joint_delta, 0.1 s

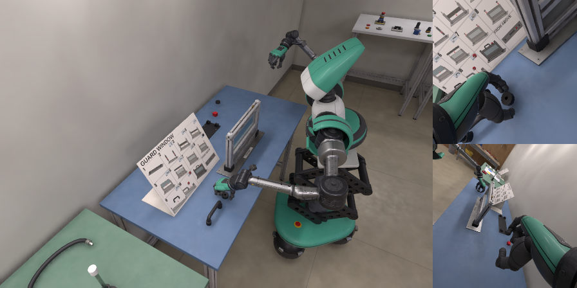R joints 141 103 -84 113 134 -89 -33, 370 -350 1072, 14 22 -97, 51 82 26, 20, tips 17 22 106, 17 71 108, 6 43 74, -10 40 66, -22 39 59. L joints 110 96 -104 108 97 -45 -17, 500 417 780, 0 0 -100, -91 42 0, 46, tips 15 -16 124, 24 -77 126, 6 -78 126, -10 -40 66, -21 -39 60. Torso joints 134. Base. Camera 330 1205 1791, 19 -73 -65, -97 -25 -1

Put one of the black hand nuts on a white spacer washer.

R500500500500500500500499t500501500i500500500m500500500r500500500l500500501 L497502499504491510508501t500499500i500500500m500501500l500499500 B500500500
